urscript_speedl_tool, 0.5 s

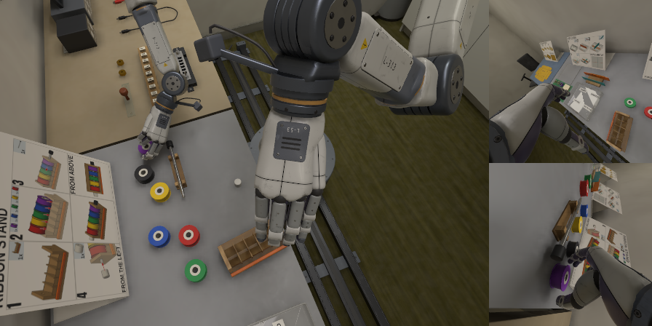R -347 781 493, -72 69 -10, 13 0 -99, 71, tips 15 4 125, 24 90 125, 7 90 125, -10 40 66, -21 39 60. L 25 377 152, 0 100 0, 17 0 98, 96, tips 15 12 123, 21 -106 124, 4 -106 125, -13 -107 122, -28 -104 102. Base. Camera 814, -3 88 47, 100 4 0

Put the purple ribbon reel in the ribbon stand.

speedl(in_tool([0.013, 0.001, 0.011, 0.00, 0.00, 0.00]), a=5) # right
rq_move(70) # right
set_thumb([0.000, 0.005, 0.000]) # right
set_index([0.000, -0.005, 0.000]) # right
set_middle([0.001, -0.004, 0.000]) # right
set_ring([0.000, 0.000, 0.000]) # right
set_little([0.000, 0.000, 0.000]) # right
speedl(in_tool([0.000, 0.000, 0.000, 0.00, 0.00, 0.00]), a=5) # left
rq_move(0) # left
set_thumb([0.000, 0.000, 0.000]) # left
set_index([0.000, 0.000, 0.000]) # left
set_middle([0.000, 0.000, 0.000]) # left
set_ring([0.000, 0.000, 0.000]) # left
set_little([0.000, 0.000, 0.000]) # left
set_base([0.000, 0.000, 0.000])
